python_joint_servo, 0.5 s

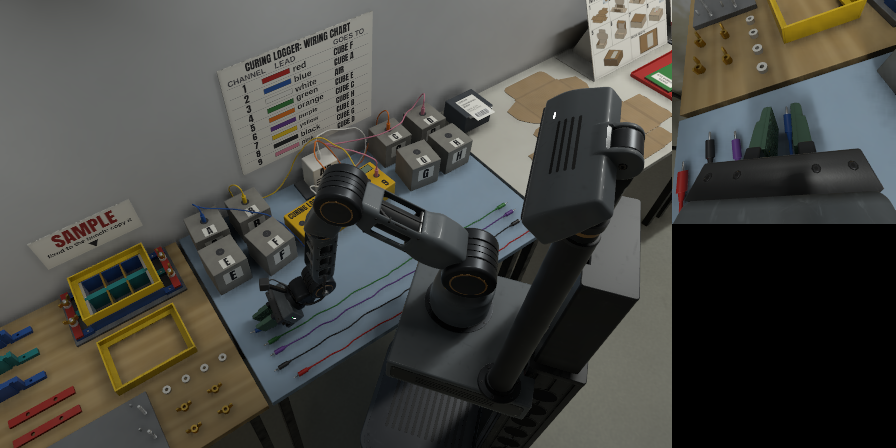R joints -7 54 121 142 55 4, 520 151 43, 64 59 -50, 68 -73 1, 19. Torso joints 549. Base. Camera 79 667 1242, 24 -57 -78, -94 -34 -4
arm.servo_j([-0.117, 0.938, 2.103, 2.474, 0.967, 0.066])
arm.gripper.move(0.019)
torso.move(0.549)
base.move(0.000, 0.000, 0.000)

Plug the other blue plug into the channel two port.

arm.servo_j([-0.117, 0.972, 2.084, 2.483, 0.977, 0.065])
